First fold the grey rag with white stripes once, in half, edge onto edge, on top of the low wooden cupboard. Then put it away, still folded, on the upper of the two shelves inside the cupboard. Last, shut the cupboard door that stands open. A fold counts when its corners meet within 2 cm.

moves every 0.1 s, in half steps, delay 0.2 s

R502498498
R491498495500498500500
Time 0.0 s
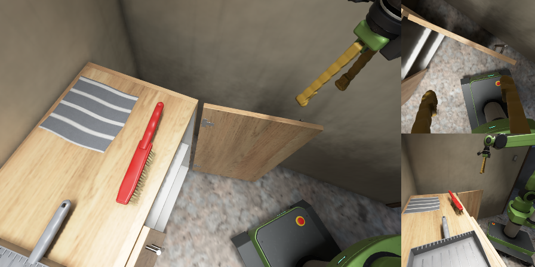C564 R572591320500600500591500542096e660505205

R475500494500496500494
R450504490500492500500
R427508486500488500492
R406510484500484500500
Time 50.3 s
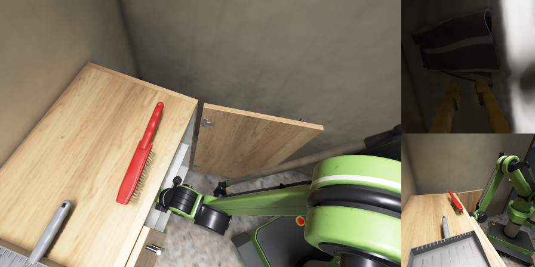C564 R461727291440577521574564478023e556563252

R509496507521470490500
R507500505521470490500
R507498507519470491500
R507498505519470491500
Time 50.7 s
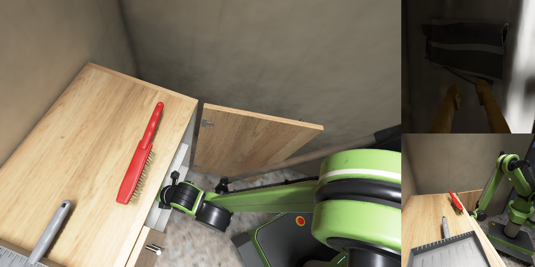C564 R463726292440578519580560503023e558561253

R509498507521470490500
R509498505521472490500
R509498507519472491500
R507498507518470489500
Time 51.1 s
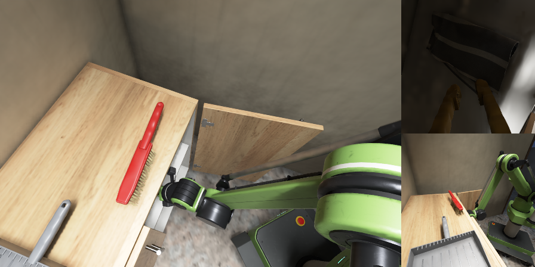C564 R464726294442579518580552529023e559561254

R507498507521470490503
R509498505521472490500
R509498505519472491500
R509498507519470491500
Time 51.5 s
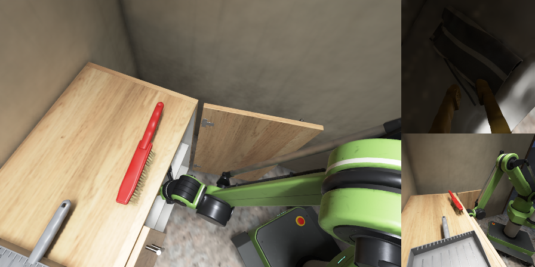C564 R466726295444581517575541552026e560560255

R507498507521470490500
R507498507521470490500
R507498505519470491500
R509498507519472491500
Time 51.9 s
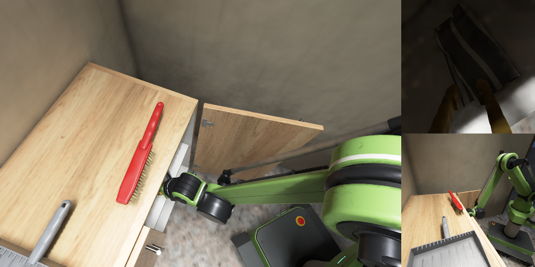C564 R468726297446583517564527572026e561559256

R509498505520472488500
R509498507520470488500
R507498505519472491500
R507498505515478493500
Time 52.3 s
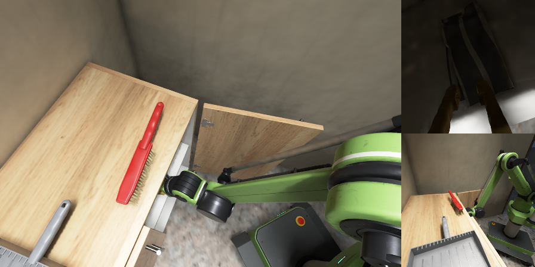C564 R470726298449584517548511587026e561558256

R505498503511484494500
R502498502506492497500
hold
hold
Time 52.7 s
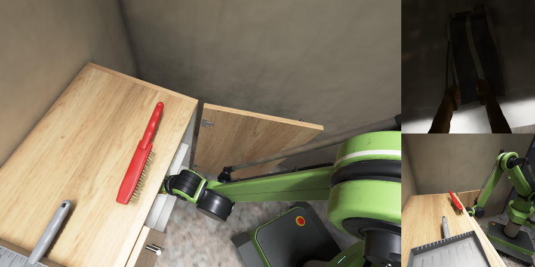C564 R471726300451585518534501594026e562558257

R500502498500494498500
R500508498500490498500
R502512500499484496500
R502514500499482494500
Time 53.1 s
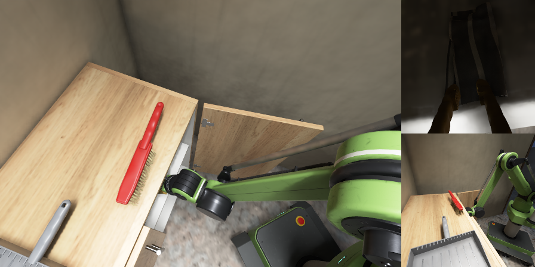C564 R471727299451586516531500595026e562558257

R502512500499484494500
R500510500499488496500
hold
hold
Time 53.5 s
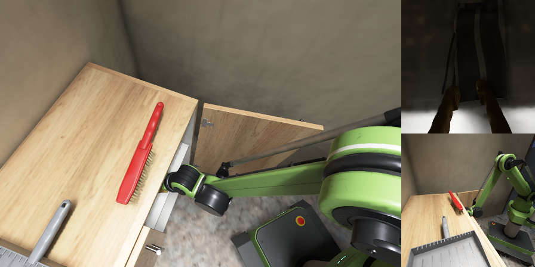C564 R471730299452587510520500598026e561560259

hold
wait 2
R500502498
R500506498
R500506500
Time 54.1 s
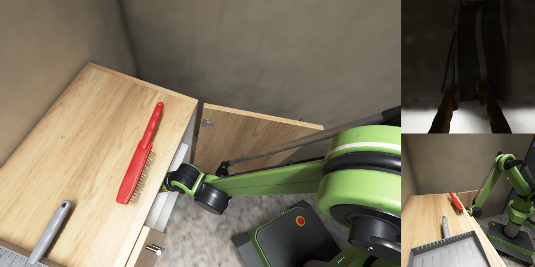C564 R471730300452588509519500598026e561561260

R500506500
R502506500
R502506498
R500506498
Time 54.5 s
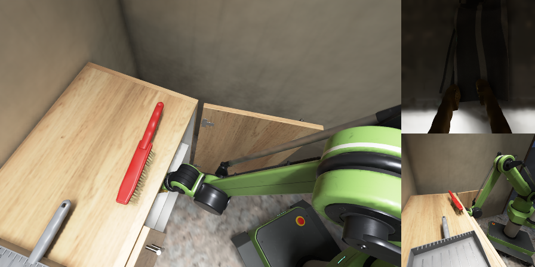C564 R471732300452587509519500598026e560562260

R500498500
hold
hold
R500498498
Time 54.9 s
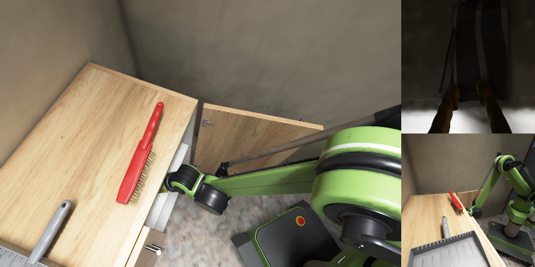C564 R471732300452587509519500598026e560563260

hold
hold
R500494498
R502492498
R506492499
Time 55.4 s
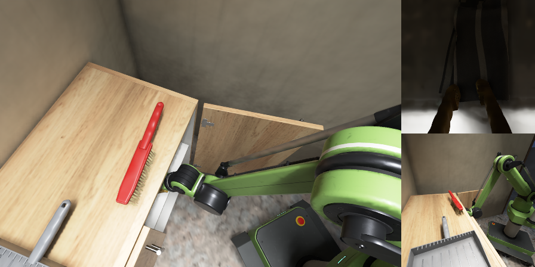C564 R471732300452588509519500598026e560563260

R508496499
R506502499
R502506500
hold
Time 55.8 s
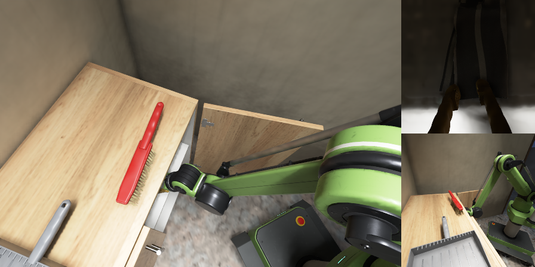C564 R472731299452587509519500598026e561562260

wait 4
R500500498
R500502498
hold
R500502500500500500490
R501502504500500500490
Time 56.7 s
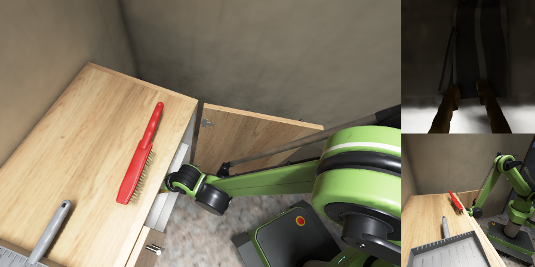C564 R472732299452587509519500598026e560563261

R501502506500500500490
R501502508
R501500506500500500490
R501500506500500500492
R501502506
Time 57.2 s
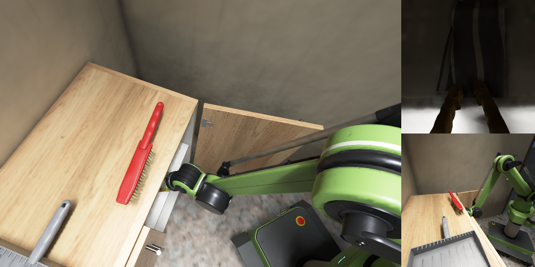C564 R472733301452587510519499598016e561563261

R501502506500500500497
R501500506
R501502506
hold
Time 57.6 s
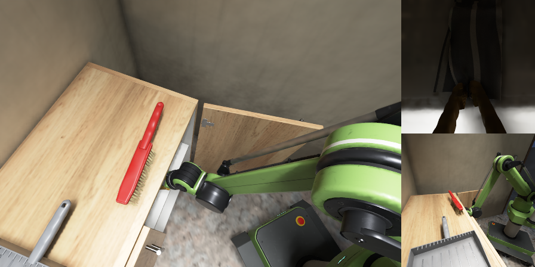C564 R472733302452587510519499598003e561563262

R500500502
hold
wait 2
R499492496500500502500
R499486492499500506500
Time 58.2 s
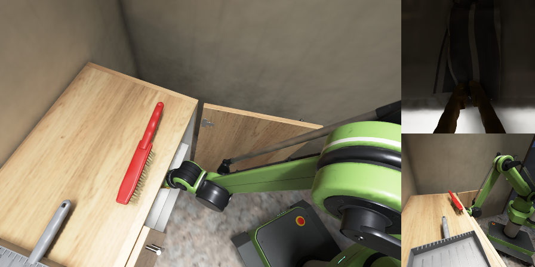C564 R473733303452587510519499598002e561563262

R496482490499502508500
R497480492501502508500
R497478492501500506500
R499482492501500506500
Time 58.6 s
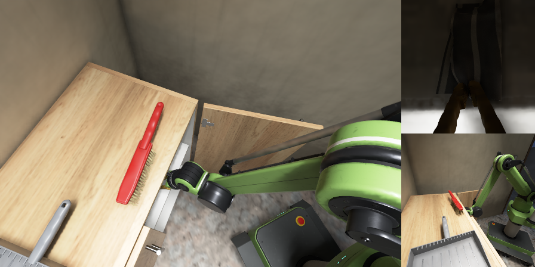C564 R472730301449585510519500598002e562561262

hold
hold
R500498500
hold
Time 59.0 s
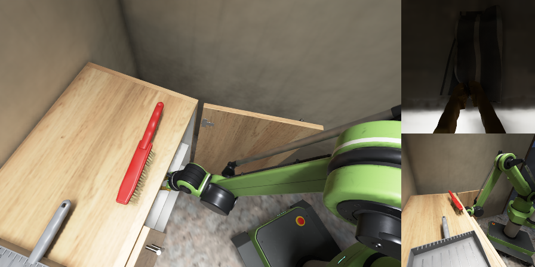C564 R472727300446584510519500598002e563559261

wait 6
R494494491500506500500
R489490482500514500500
R485494474502516500500
R485500474500516500500
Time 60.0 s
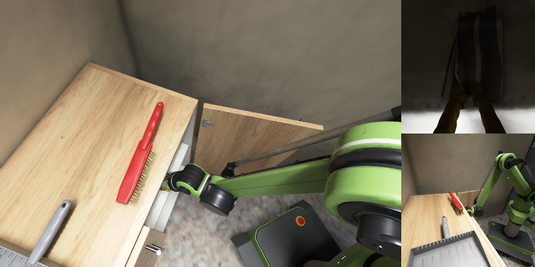C564 R471727299447584512522500597002e563559260

R486506478500516500500
R489508482500512500500
R492506489
hold
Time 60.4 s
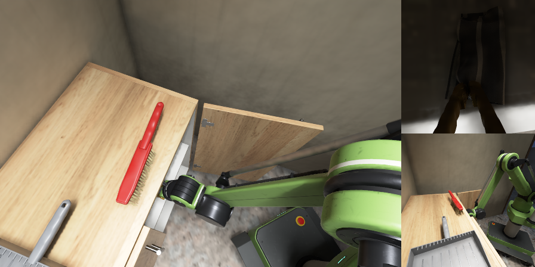C564 R468727295449584518533500594002e560559255

hold
hold
R502500498494502501500
R501502496485504505500
R499504496477506506500
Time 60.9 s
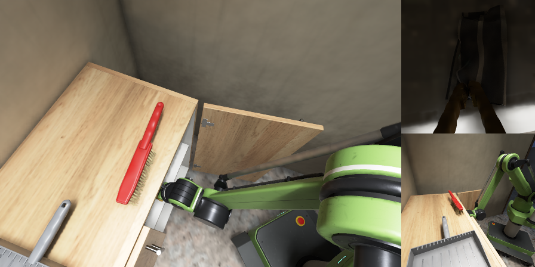C564 R467728294449584518535501594002e559560253

R499506496473506507500
R499508496482506503500
R500508498495506497500
R502508500510506490500
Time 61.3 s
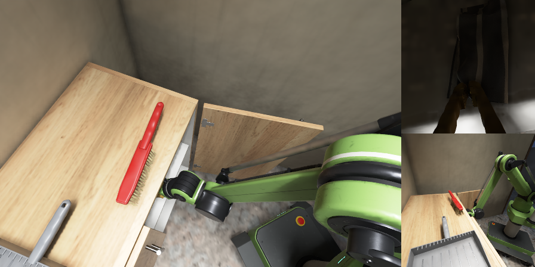C564 R467730293446584507538517591002e560561257

R502508502520504486500
R502504500522504488500
R502502502517502491500
R500500500510502496500
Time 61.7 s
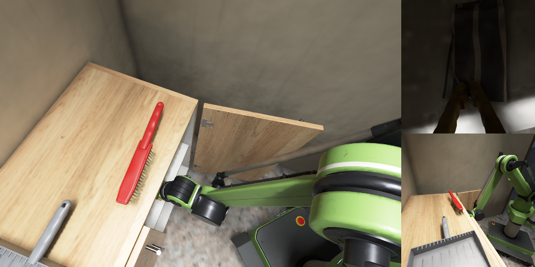C564 R467732293452586516542507590002e558562255

hold
R500498500502500500500
R502498500
hold
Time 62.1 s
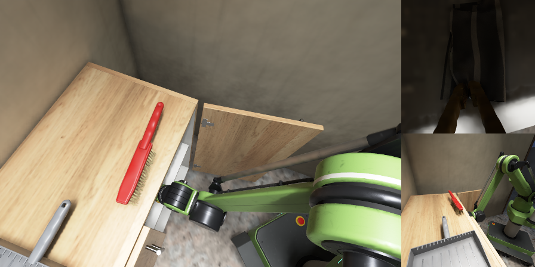C564 R467732294455587521543500590002e556563252

hold
R499498496500500500507
R497500492500500500512
R496500490
R496498490500500500514
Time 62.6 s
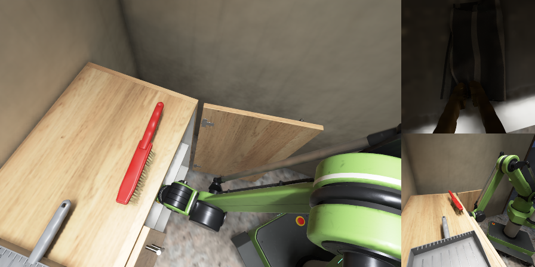C564 R467732293455587521543500590004e556563252

R496498490
R497498492500500500509
R497498492
R497498492500500500510
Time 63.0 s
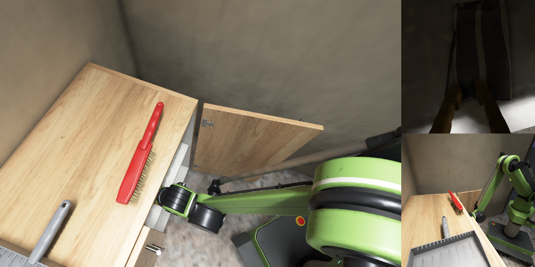C564 R466732292455587521543500590022e556563251

R496498490
R497498492
R499498494
R500496498
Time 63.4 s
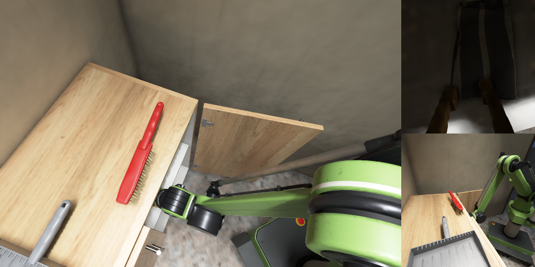C564 R466732290455587521543500590035e555563250

R502486500502498502500
R505478503503498504500
R513472506503496506500
R520470509503496508500
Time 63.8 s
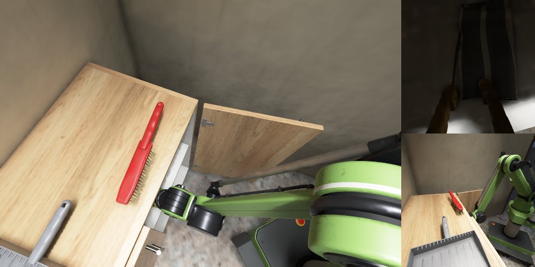C564 R466731290454586522542500591035e556562249

R524474508503496508500
R521480505503498506500
R513488502
hold
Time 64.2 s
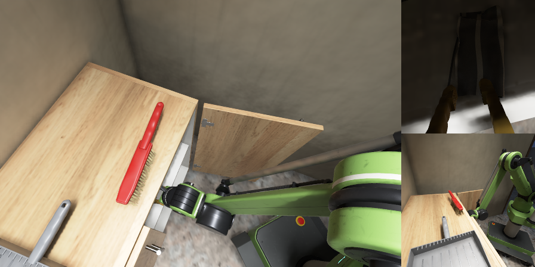C564 R470725292450583522540500592035e559558250

hold
hold
R496498501494506503500
R489498504489512506496
R483500507485520509500
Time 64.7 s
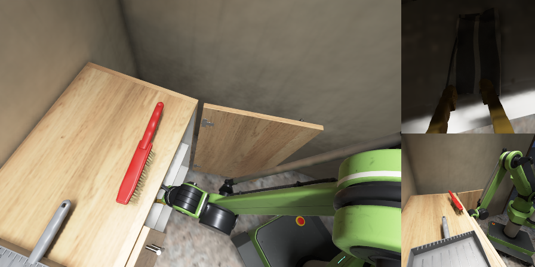C564 R471724292449583523540500592035e560556251

R479500510482526511494
R477498510478528514500
R477498510478528514497
R477498508478528514500
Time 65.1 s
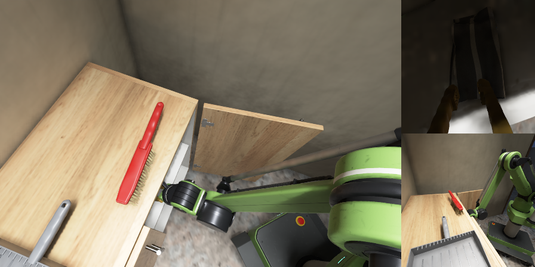C564 R467725293447582521552512585029e560558252

R477498508478528514496
R479498510480528514500
R477498510480528514497
R477498508478528514500
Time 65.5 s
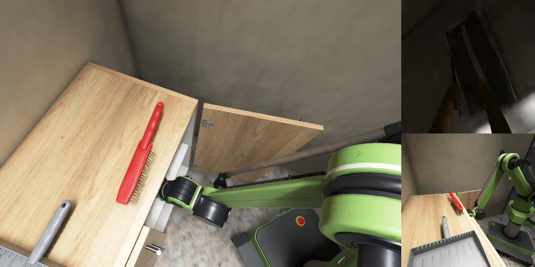C564 R462725296443580519566530569022e559560254

R475498510478526514500
R473498511480526514500
R472498513480528514496
R470496513478528514500
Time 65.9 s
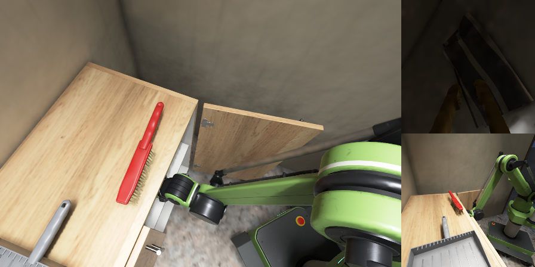C564 R457725298439577519574546549019e558562255

R468496514478528514500
R468496514480528514500
R466496516480528516497
R466496516478528516500
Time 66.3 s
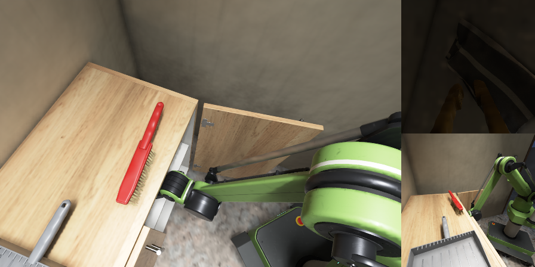C564 R451725301436574519577559525015e557565256

R466498516478528514500
R466496514480528514500
R466496514480526514500
R471496511484522511500
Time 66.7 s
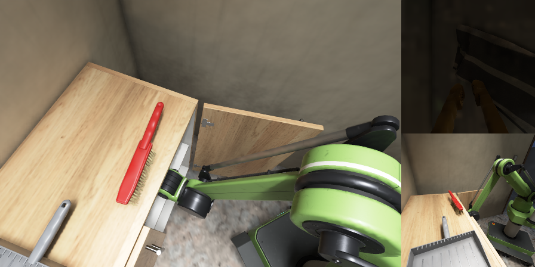C564 R444724305433571521573569499012e555569257

R481498507489516508503
R490496502495508505500
hold
R500496500500500500495
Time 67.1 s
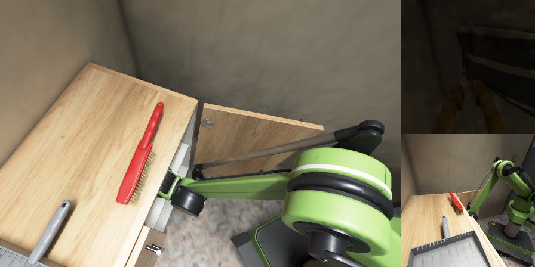C564 R438724307431569524565573479012e553571257

hold
hold
hold
hold
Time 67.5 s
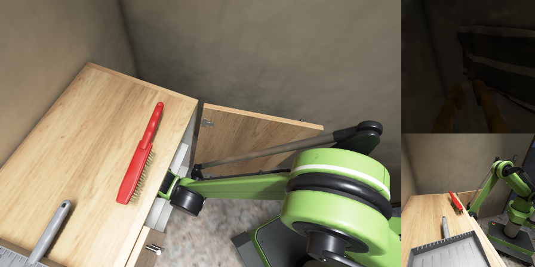C564 R437724308431568524565573478015e553572257

hold
R518496497500500498500
R535490494499500496503
R559482492497500494500
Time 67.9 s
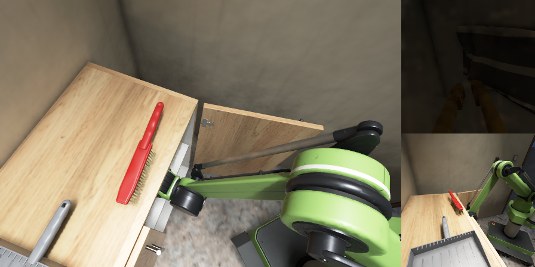C564 R438724307431569524565573478010e553572257

R576480491496500490506
R588476491496502489500
R591476489496502489500
R589476489496500489500
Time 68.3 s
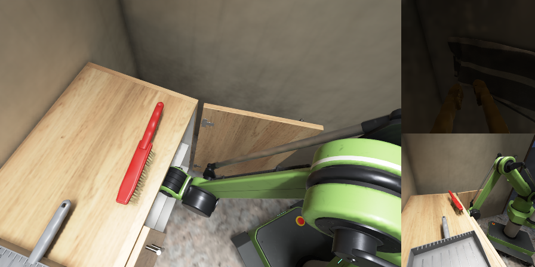C564 R451721306435572523568569476017e557565257

R591474489496500487503
R593470486495500485500
R594464480495500483500
R593456474492500479500
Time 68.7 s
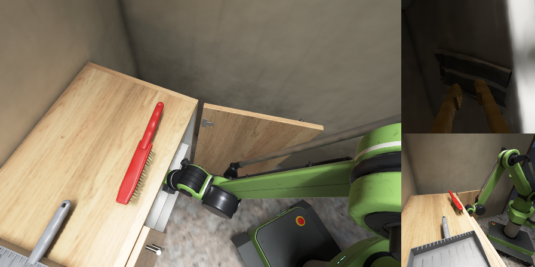C564 R470716304441578521574562474020e566553257

R594448468492500477500
R594440468492500475500
R590434468492500475497
R580426472491500473500
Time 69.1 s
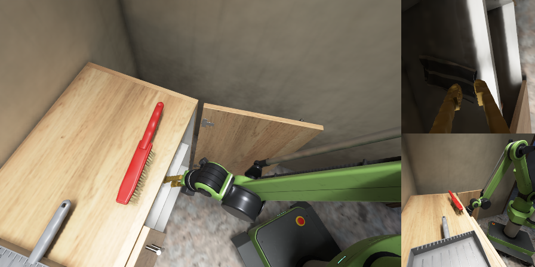C564 R490706298453587516582550471020e578539253

R575420473491500473500
R571414476491498473500
R568410480494494475496
R565406487494484479500
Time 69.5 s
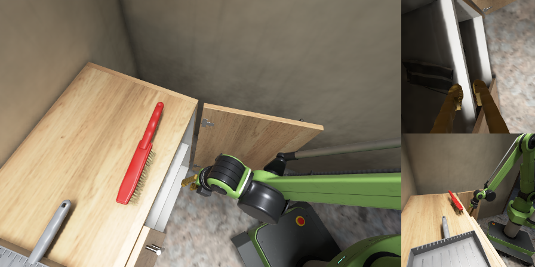C564 R507690292470595510590531469017e595524244

R560406494495476481497
R555408503497470484500
R548410510500464488500
R545414513500462490500
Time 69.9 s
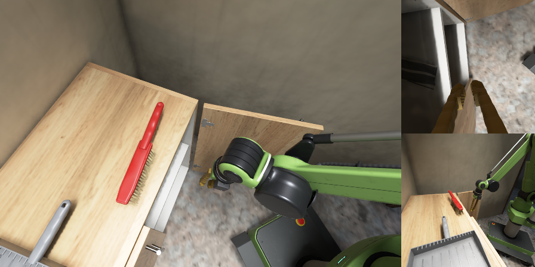C564 R520671290485599503597516480009e614513236

R541418515501462492497
R542422519499462494500
R544426521499460494495
R547436528501460494500
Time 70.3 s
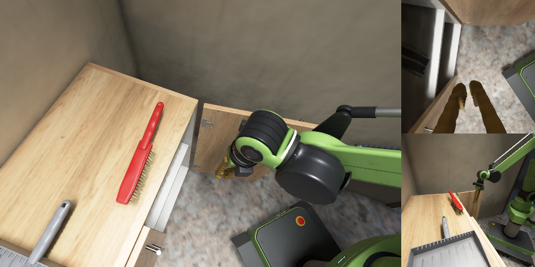C564 R530653293491600500599509506003e629508228

R550444534501462494500
R556452543501462496500
R559460549501462496500
R567472558502460498500
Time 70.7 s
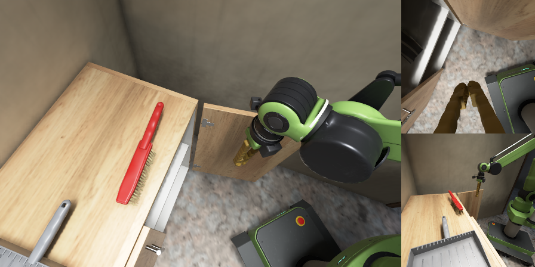C564 R540640300495600497594506534000e639506224

R570482565502460498500
R573490571500462500500
R574496575500462500500
R579498580502462500500
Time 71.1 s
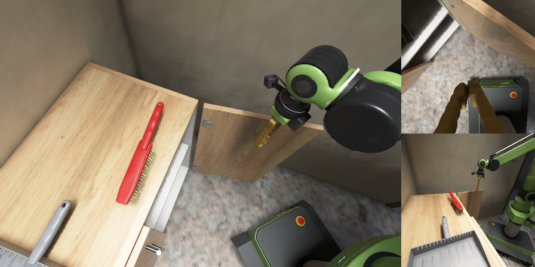C564 R555635312497600495580505559000e644505222

R576498578502460500500
R576498578502460500500
R576502578502462500500
R576512576502462500500
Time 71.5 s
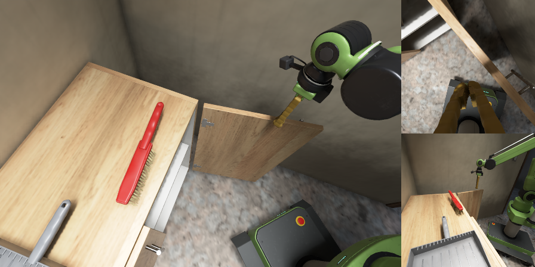C564 R571634329497600494560507580000e644505226

R571528573500466500500
R550556554502476498500
R528580534502486498500
R513590516502492498500
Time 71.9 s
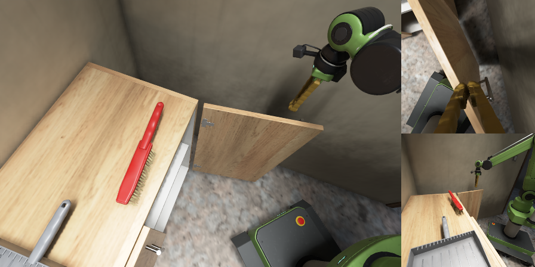C564 R586639344497600492538508592000e643507234

R505584507
R500562502
R500540502
R500518500
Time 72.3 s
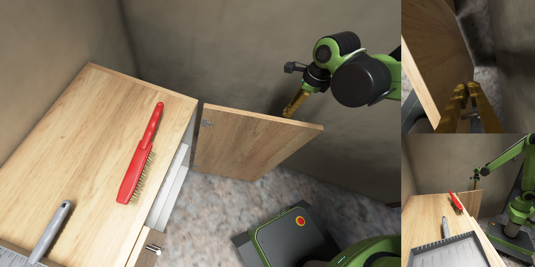C564 R589657348498600493533507594000e638510247

hold
hold
hold
hold
R497496484
